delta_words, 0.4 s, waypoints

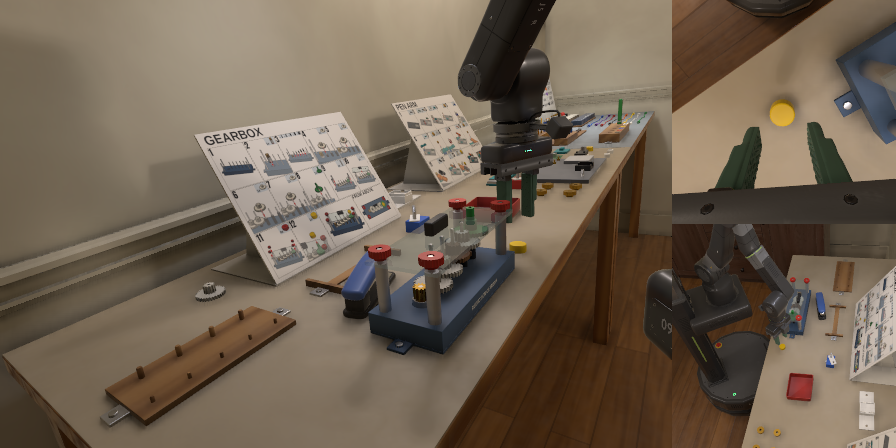R 284 216 686, 0 100 0, -92 0 -39, 39. Base. Camera 287, -3 28 96, 99 12 0

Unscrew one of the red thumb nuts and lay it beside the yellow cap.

R left 10 up 60 near 13 cw 50
